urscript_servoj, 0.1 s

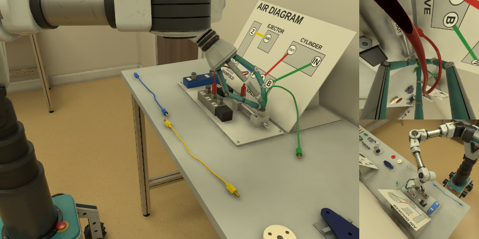R joints 101 38 -104 97 -132 95 -73, 677 -283 76, 48 -56 -68, 49 -48 73, 16, tips 0 -15 199, 12 6 199, -13 7 199. Torso joints 281. Base. Camera 162 -897 494, 35 78 -52, 91 -41 0
servoj([1.7550, 0.6689, -1.8114, 1.6979, -2.3047, 1.6603, -1.2798])
rq_move(231)
set_thumb([0.000, -0.015, 0.199])
set_index([0.012, 0.006, 0.199])
set_middle([-0.013, 0.007, 0.199])
set_torso([0.281])
set_base([0.000, 0.000, 0.0000])

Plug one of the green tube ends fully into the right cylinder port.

servoj([1.7647, 0.7418, -1.7282, 1.5660, -2.0526, 1.5509, -1.5712])
rq_move(207)
set_thumb([0.000, -0.021, 0.200])
set_index([0.020, 0.012, 0.199])
set_middle([-0.020, 0.011, 0.199])
set_base([0.000, 0.000, 0.0002])
